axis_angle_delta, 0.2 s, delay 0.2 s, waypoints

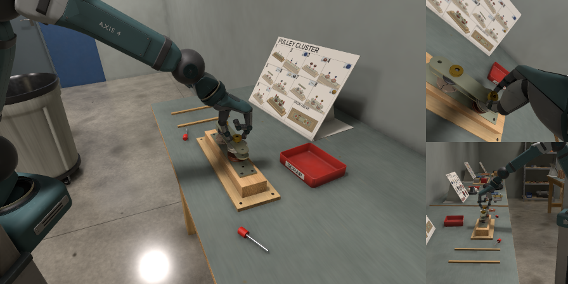R 323 -507 132, 0 0 -100, 43 -90 0, 13, tips 17 28 124, 15 67 125, 7 44 71. Base. Camera -323 -593 505, 84 20 -51, 19 -98 -7

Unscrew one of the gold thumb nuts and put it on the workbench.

position: 0.0 0.0 -0.1; rotation: 0.71 0.62 -0.33 0.4; gripper: 0.0; thumb: -0.4 1.2 -0.2; index: 0.3 -1.1 -0.2; middle: 0.0 0.0 -0.1
base: 0.0 0.0 0.0
